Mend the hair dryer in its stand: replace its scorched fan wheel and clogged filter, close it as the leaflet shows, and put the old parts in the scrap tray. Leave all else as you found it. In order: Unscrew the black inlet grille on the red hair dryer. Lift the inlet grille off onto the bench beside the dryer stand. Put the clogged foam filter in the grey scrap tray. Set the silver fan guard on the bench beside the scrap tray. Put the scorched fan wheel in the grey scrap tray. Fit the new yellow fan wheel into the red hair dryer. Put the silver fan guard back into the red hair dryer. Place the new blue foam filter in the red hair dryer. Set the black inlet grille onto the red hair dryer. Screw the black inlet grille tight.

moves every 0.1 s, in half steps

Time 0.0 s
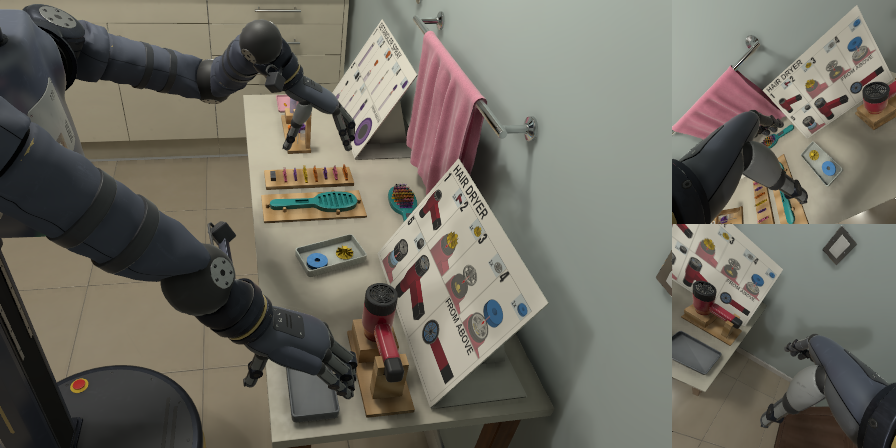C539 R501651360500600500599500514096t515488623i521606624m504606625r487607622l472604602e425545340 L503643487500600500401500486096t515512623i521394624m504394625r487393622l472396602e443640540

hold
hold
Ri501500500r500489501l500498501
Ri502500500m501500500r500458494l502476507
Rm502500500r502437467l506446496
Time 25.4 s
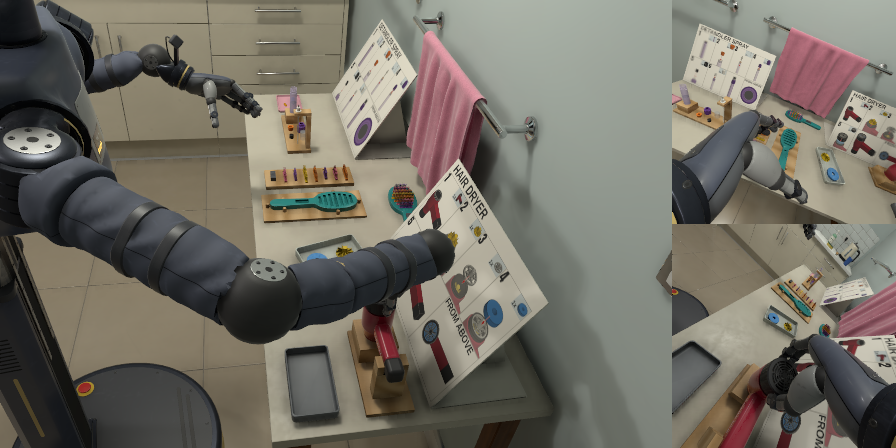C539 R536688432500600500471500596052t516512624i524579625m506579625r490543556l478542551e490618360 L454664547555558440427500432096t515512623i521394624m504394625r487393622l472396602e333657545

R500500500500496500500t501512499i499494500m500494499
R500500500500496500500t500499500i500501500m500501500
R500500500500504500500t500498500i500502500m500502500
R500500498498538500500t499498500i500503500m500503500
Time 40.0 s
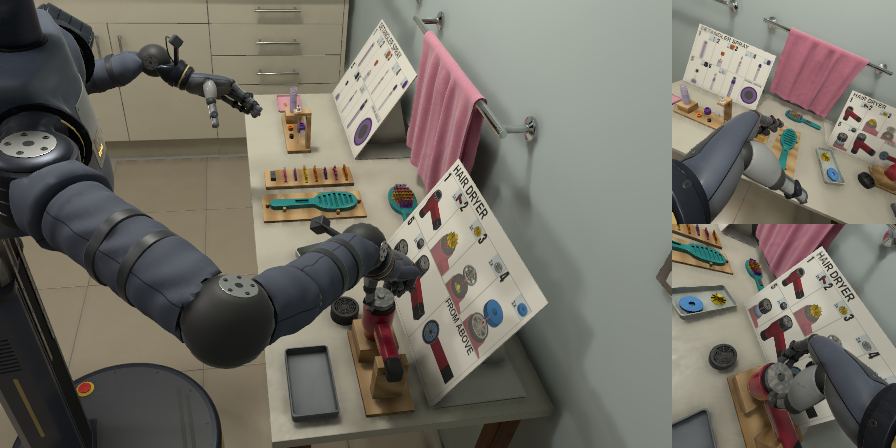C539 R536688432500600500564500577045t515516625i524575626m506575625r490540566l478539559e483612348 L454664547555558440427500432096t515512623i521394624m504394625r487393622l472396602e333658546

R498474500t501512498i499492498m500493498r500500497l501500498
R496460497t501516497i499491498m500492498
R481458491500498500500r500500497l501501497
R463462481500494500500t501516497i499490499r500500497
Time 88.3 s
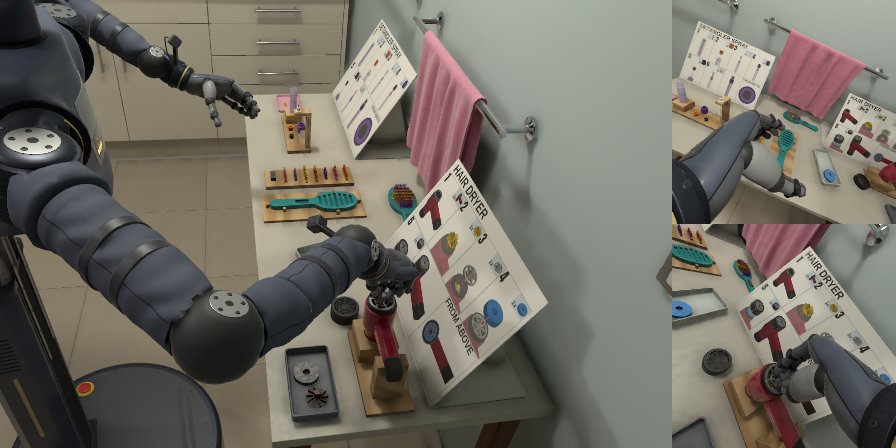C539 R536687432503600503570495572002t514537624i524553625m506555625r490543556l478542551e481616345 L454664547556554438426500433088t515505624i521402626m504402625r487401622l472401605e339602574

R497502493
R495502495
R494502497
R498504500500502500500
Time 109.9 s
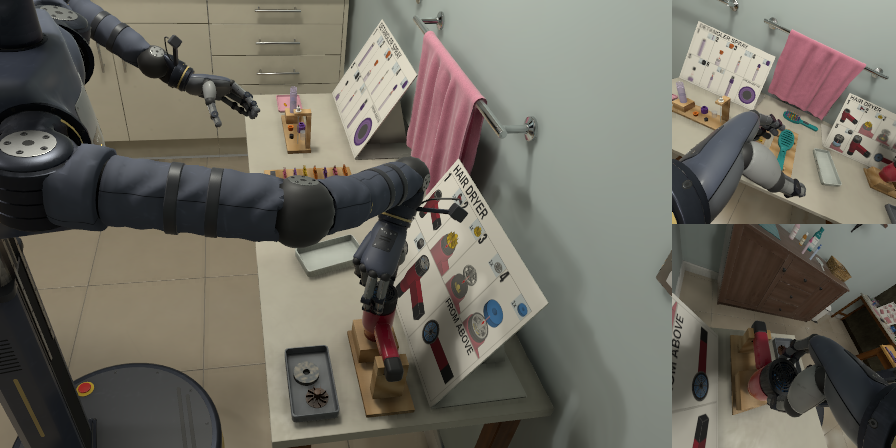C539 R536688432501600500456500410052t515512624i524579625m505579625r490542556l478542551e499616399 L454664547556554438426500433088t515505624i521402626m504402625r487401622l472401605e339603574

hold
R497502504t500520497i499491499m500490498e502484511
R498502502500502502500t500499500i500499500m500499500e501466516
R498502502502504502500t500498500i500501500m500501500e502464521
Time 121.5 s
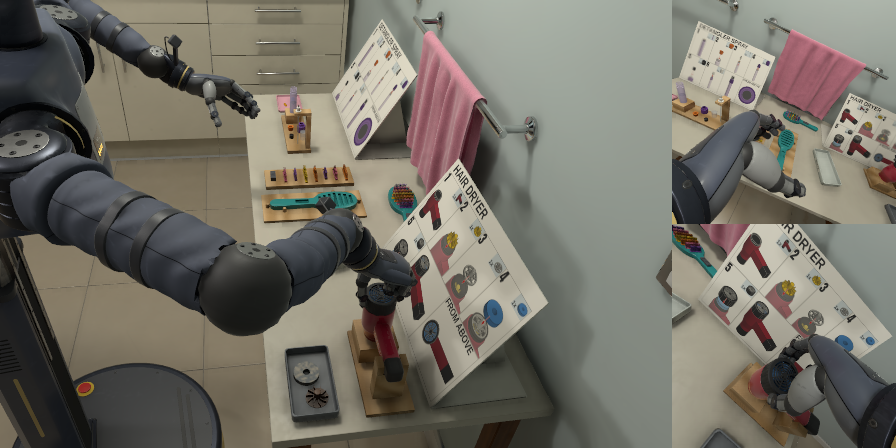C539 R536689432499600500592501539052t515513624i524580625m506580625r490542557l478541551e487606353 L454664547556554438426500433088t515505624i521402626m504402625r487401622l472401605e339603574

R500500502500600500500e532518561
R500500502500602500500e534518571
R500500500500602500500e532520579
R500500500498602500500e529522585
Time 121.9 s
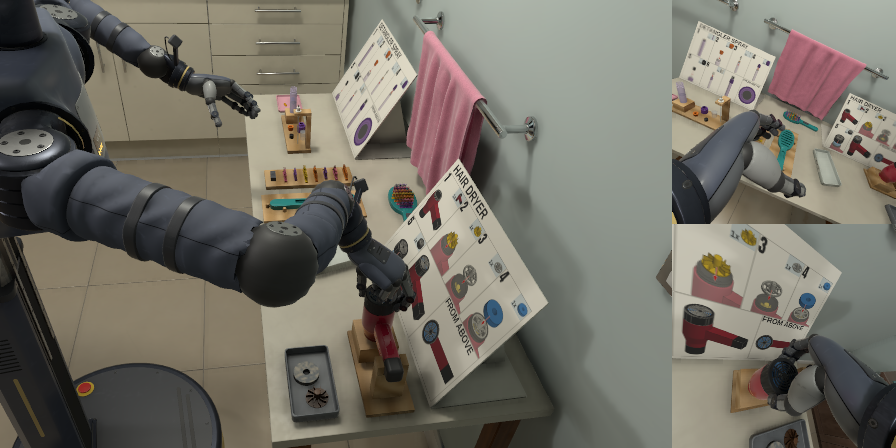C539 R536689432500600501590500456052t515513624i524580625m506580625r490542556l478541551e494610367 L454664547556554438426500433088t515505624i521402626m504402625r487401622l472401605e339603574

R500500502498602502500e523524584
R500500502500602502500e516528578
R498500502500602502500e511528573
R496500501500596502500e507528564
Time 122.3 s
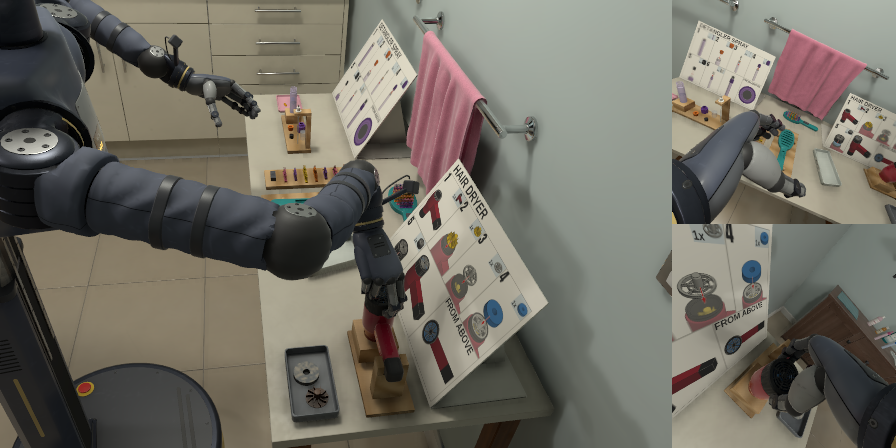C539 R536689432500600501534500406051t512513624i525580625m507580625r490542556l478541551e498616384 L454664547556554438426500432088t515505624i521402626m504402625r487401622l472401605e339602574

R496500501498560502500
Rt510536491m499480495r500501499l500501500
Rt515536491
R494500499502502500500t517536490
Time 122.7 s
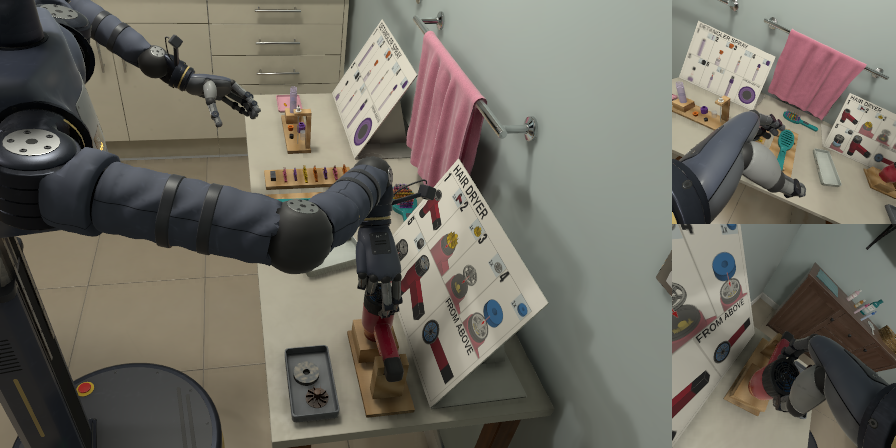C539 R536689432500600500519500402051t507514624i526579625m508581625r490543556l478542551e498618389 L454664547556554438426500433088t515505624i521402626m504402625r487401622l472401605e339603574

hold
R496500499t518537490m497479494
Rt514528495i496486498m498484496
Rt504510499i498495499m499494499
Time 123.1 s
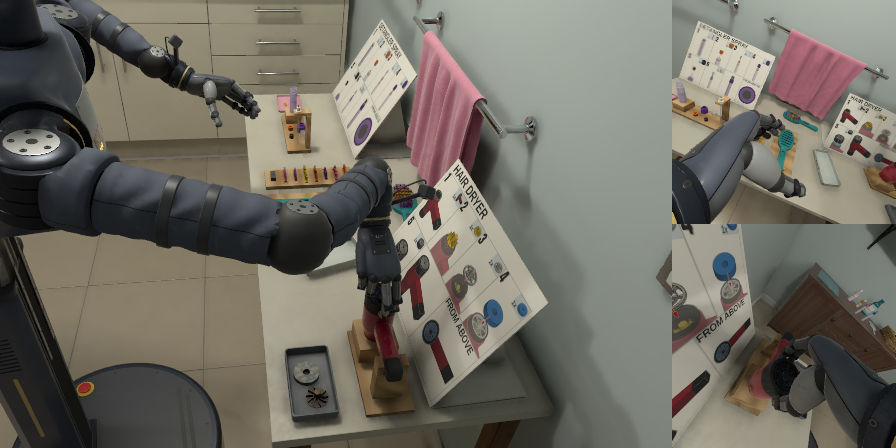C539 R536689432501600500519500402051t508514624i526579625m508581625r490543556l478542551e498618389 L454664547556554438426500433088t515505624i521402626m504402625r487401622l472401605e339603574

Rt499499500i500501500m501501500
Rt499498500i500502500m501502500
Rt500497500i500503500m500503500
Rt500497500i500504500m500504500
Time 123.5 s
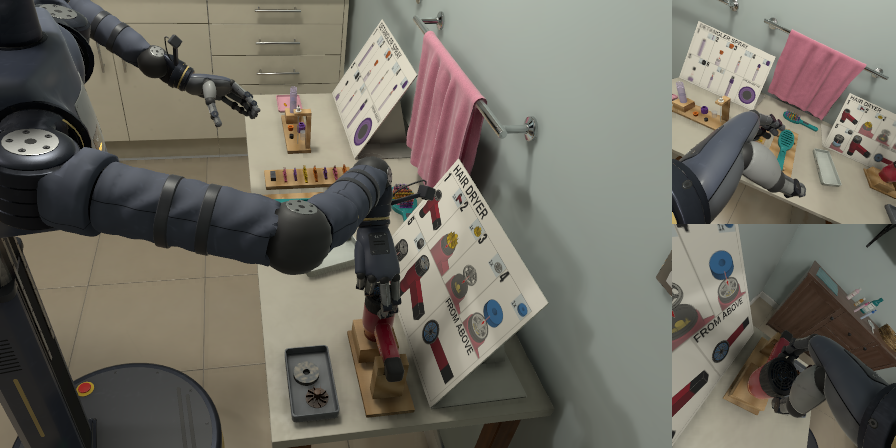C539 R536689432500600500518500402058t507511624i526583625m508584625r490543556l478542551e498618389 L454664547556554438426500433088t515505624i521402626m504402625r487401622l472401605e339603574

Rt503489500i499512500m499511500r500498504l501498503
Rt505486500i498515500m499515500l500499503
Rt506489500i498509500m498509500r500498507l500499504
Rt504495500m499502500r500500504l500499502
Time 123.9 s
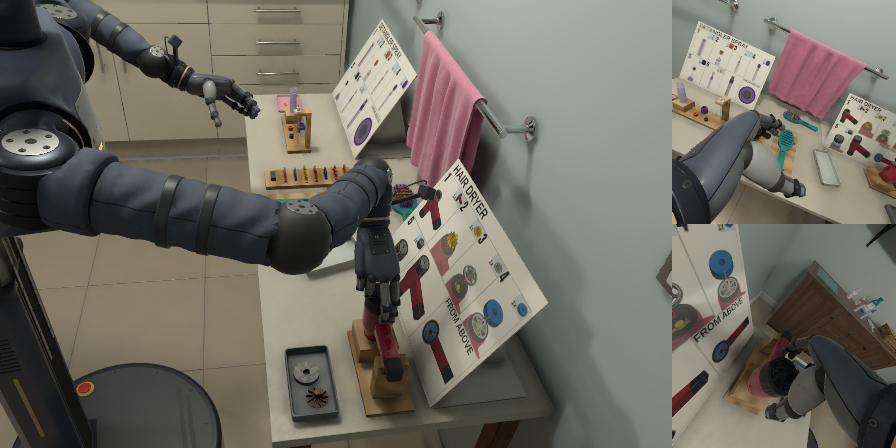C539 R536689432500600500518500402085t513497624i524597625m507598626r490541562l478541555e498618389 L454664547556554438426500433088t515505624i521402626m504402625r487401622l472401605e339603574

Rr500500504l501498504
R500496500t501501500r500500502l501499504
R500490500r500500502l501499503
R500476500r500500502l500500502
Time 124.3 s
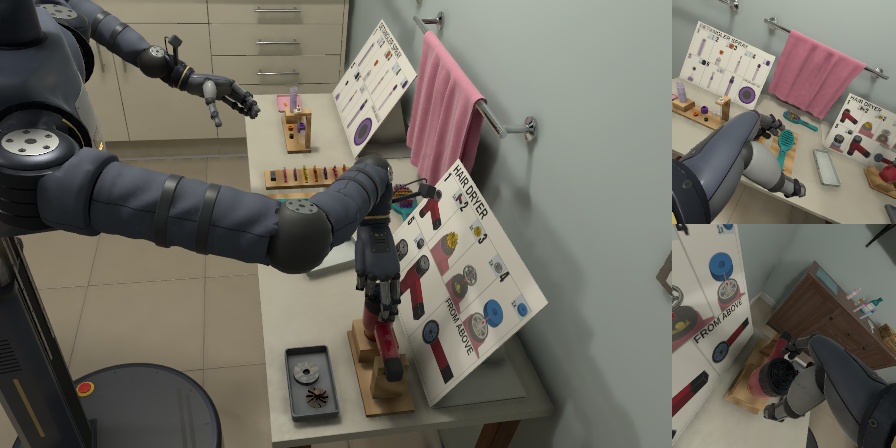C539 R536688432500600500518500402084t514497624i524596625m507596626r490541565l479539559e498618388 L454664547556554438426500433088t515505624i521402626m504402625r487401622l472401605e339603574

R500464500
R491450496500494500500e503456486
R477442494500486500500e504434480
R461444489500478500500e498424469
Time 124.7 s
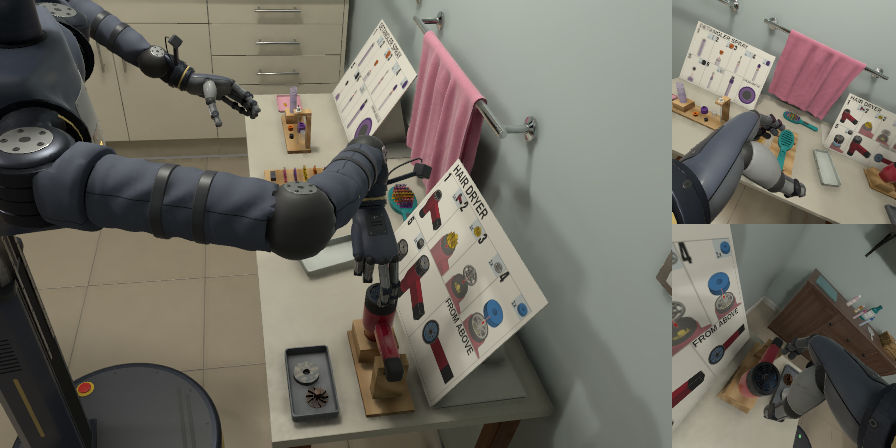C539 R532676431501600500525500403084t514498624i524596625m507596626r490541566l478539560e498609385 L454664547556554438426500433088t515505624i521402626m504402625r487401622l472401605e339602574

R448450482500472500500e493428462
R441454479500470502500e488444455
R438462481500470502500e486464455
R440468481500470502500e485468459
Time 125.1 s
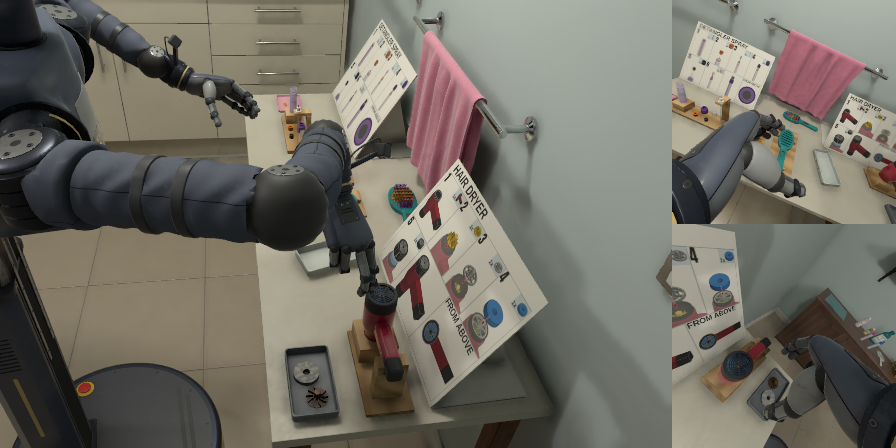C539 R519667427500600501546500411084t514498624i524596625m507596626r490541566l478539560e496596376 L454663547556554438426500433088t515505624i521402626m504402625r487401622l472401605e339603574

R444472484500472502500e485458469
R452478487500480500500e487464479
R461484489500490500500
R479492494500496502500
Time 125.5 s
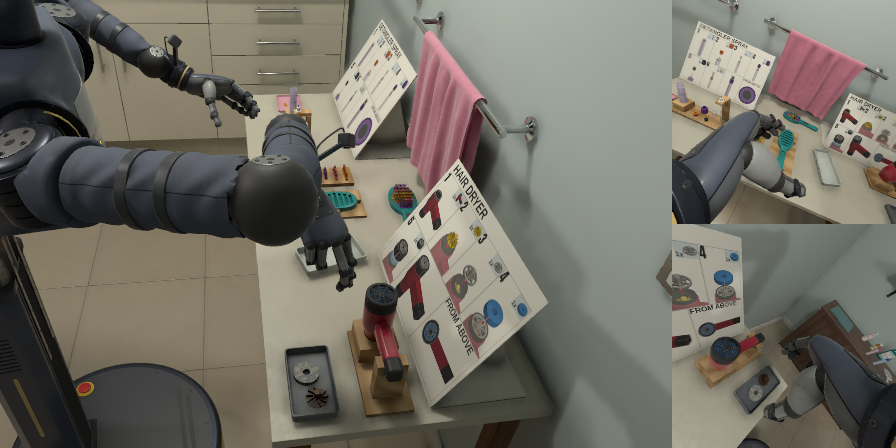C539 R510663424501600501557500418084t514498624i524596625m507596626r490541566l478539560e493590370 L454664547557554438426500433088t515505624i521402626m504402625r487401622l472401605e339603574

hold
hold
hold
hold
hold
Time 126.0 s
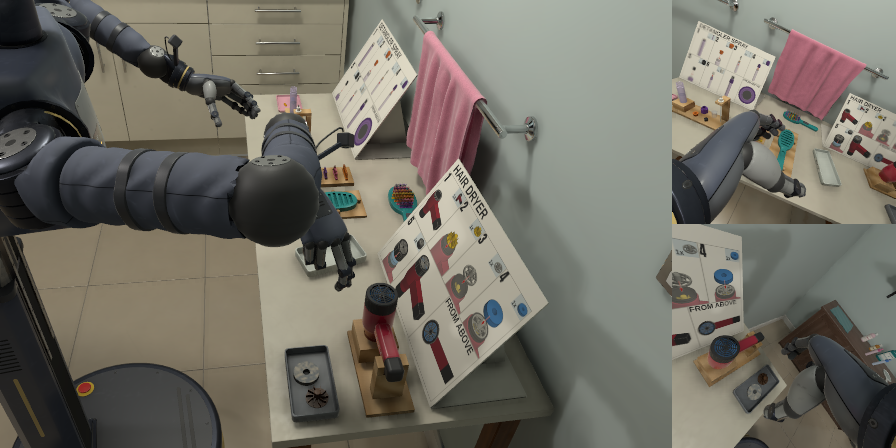C539 R509663424500600500557500418084t514498624i524596625m507596626r490541566l478539560e493590370 L454664547556554438426500433088t515505624i521402626m504402625r487401622l472401605e339602574

hold
R500500498
hold
hold
hold
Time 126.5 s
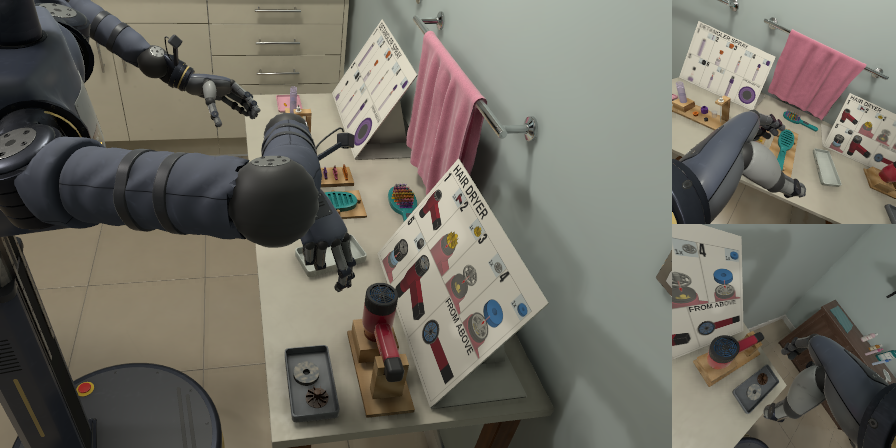C539 R510663424500600500557500418084t514498624i524596625m507596626r490541566l478539560e493590369 L454664547556554438426500433088t515505624i521402626m504402625r487401622l472401605e339602574

hold
hold
hold
hold
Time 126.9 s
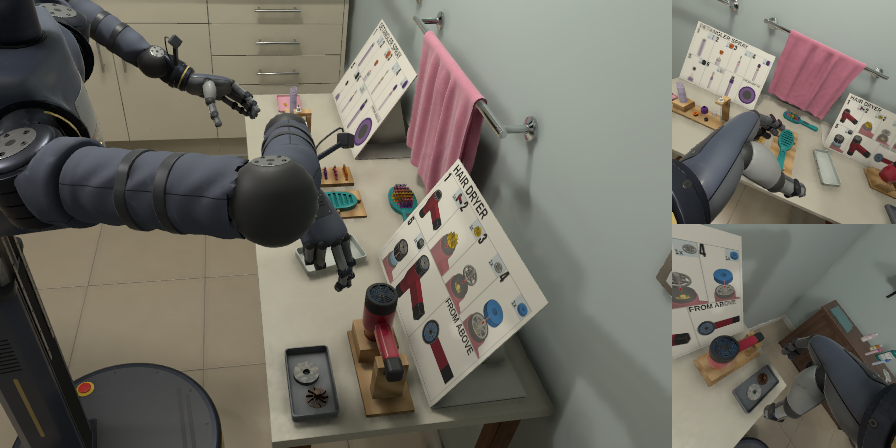C539 R510663424500600500557500418084t514498624i524596625m507596626r490541566l478539560e493590369 L454664547556554438426500433088t515505624i521402626m504402625r487401622l472401605e339602574

hold
hold
hold
hold
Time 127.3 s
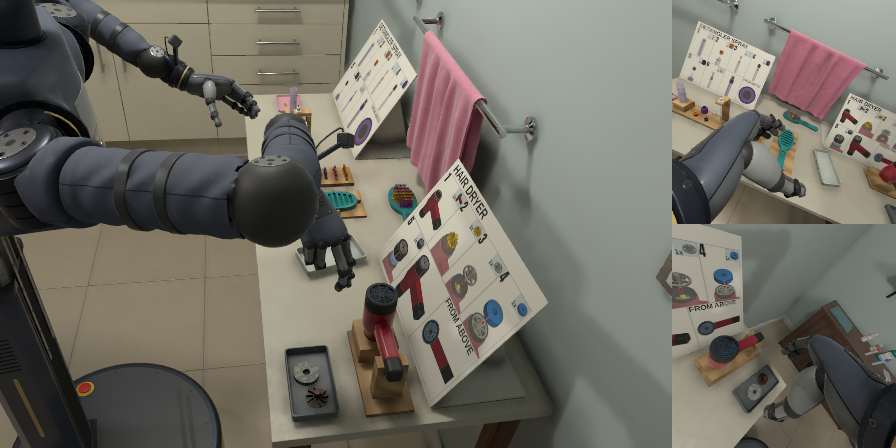C539 R510663424500600500557500418084t514498624i524596625m507596626r490541566l478539560e493590369 L454664547556554438426500433088t515505624i521402626m504402625r487401622l472401605e339602574

done
